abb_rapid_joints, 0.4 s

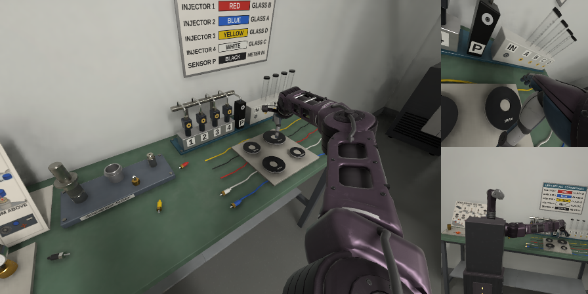R joints 100 71 -116 46 87 -50 30, 482 -646 73, -3 4 -100, 65 -76 -6, 81, tips 13 -31 89, 18 110 90, 3 111 91, -11 111 87, -26 105 69. Torso joints 654. Base. Head -39 39. Camera 118 -58 506, 61 -49 -63, -62 -78 0
MoveAbsJ [99.9,70.9,-115.7,46.4,87.3,-49.9,30.5], vmax, fine, tool0;
g_MoveTo 80.6;
Set_thumb [12.7,-31.0,88.8];
Set_index [17.8,109.7,90.2];
Set_middle [3.3,110.6,90.8];
Set_ring [-10.5,110.7,87.4];
Set_little [-26.0,105.4,69.1];
Set_torso [653.7];
Set_base [0.0,0.0,0.0];
Set_head [-38.7,38.7];

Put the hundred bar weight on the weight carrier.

MoveAbsJ [99.3,70.8,-115.9,46.5,87.0,-49.4,31.0], vmax, fine, tool0;
Set_thumb [12.7,-31.2,89.2];
Set_index [17.8,109.8,90.0];
Set_middle [3.2,110.8,90.7];
Set_ring [-10.5,110.7,87.3];
Set_little [-25.8,105.5,69.0];
